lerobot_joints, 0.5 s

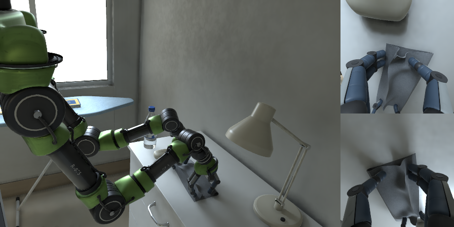R joints -7 20 99 -14 -81 -161, 626 -180 968, -1 1 -100, -97 26 1, 47, tips 0 -33 145, 12 31 146, -12 31 146. L joints -23 26 89 -16 -78 -157, 636 22 969, -1 0 -100, 100 3 -1, 49, tips 0 33 145, 12 -32 147, -12 -33 147. Torso joints 661. Camera 90 -843 1633, 45 81 -39, 89 -45 8
{"right_j1.pos": -6.9, "right_j2.pos": 19.6, "right_j3.pos": 99.1, "right_j4.pos": -13.7, "right_j5.pos": -81.4, "right_j6.pos": -160.6, "right_grip.pos": 37, "right_thumb_x.pos": 0.0, "right_thumb_y.pos": -32.9, "right_thumb_z.pos": 145.2, "right_index_x.pos": 11.5, "right_index_y.pos": 31.4, "right_index_z.pos": 146.4, "right_middle_x.pos": -11.5, "right_middle_y.pos": 31.4, "right_middle_z.pos": 146.4, "left_j1.pos": -22.6, "left_j2.pos": 26.1, "left_j3.pos": 89.1, "left_j4.pos": -15.8, "left_j5.pos": -78.5, "left_j6.pos": -157.5, "left_grip.pos": 39, "left_thumb_x.pos": 0.0, "left_thumb_y.pos": 33.3, "left_thumb_z.pos": 145.2, "left_index_x.pos": 11.5, "left_index_y.pos": -32.3, "left_index_z.pos": 146.8, "left_middle_x.pos": -11.5, "left_middle_y.pos": -33.2, "left_middle_z.pos": 146.7, "t1.pos": 660.6}

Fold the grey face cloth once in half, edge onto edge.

{"right_j1.pos": -6.9, "right_j2.pos": 19.5, "right_j3.pos": 98.9, "right_j4.pos": -13.7, "right_j5.pos": -81.0, "right_j6.pos": -160.5, "right_grip.pos": 64, "right_thumb_x.pos": 0.0, "right_thumb_y.pos": -45.0, "right_thumb_z.pos": 145.6, "right_index_x.pos": 11.5, "right_index_y.pos": 52.6, "right_index_z.pos": 145.5, "right_middle_x.pos": -11.5, "right_middle_y.pos": 52.1, "right_middle_z.pos": 145.5, "left_j1.pos": -22.6, "left_j2.pos": 26.1, "left_j3.pos": 88.7, "left_j4.pos": -15.8, "left_j5.pos": -78.2, "left_j6.pos": -157.5, "left_grip.pos": 76, "left_thumb_x.pos": 0.0, "left_thumb_y.pos": 63.5, "left_thumb_z.pos": 143.4, "left_index_x.pos": 11.5, "left_index_y.pos": -49.7, "left_index_z.pos": 146.7, "left_middle_x.pos": -11.5, "left_middle_y.pos": -50.5, "left_middle_z.pos": 146.3, "t1.pos": 660.5}
